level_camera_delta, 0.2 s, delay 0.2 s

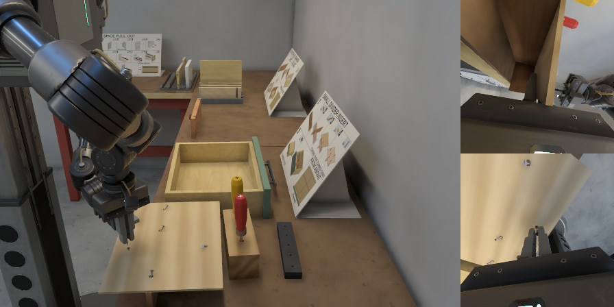R -236 541 717, 0 100 0, -73 0 -69, 7. L -248 581 827, 67 0 -74, 0 -100 0, 5. Base. Camera 1469, 0 42 91, 100 0 0

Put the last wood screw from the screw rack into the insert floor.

R501516499500500500493 L500500500500500500495 B500500500
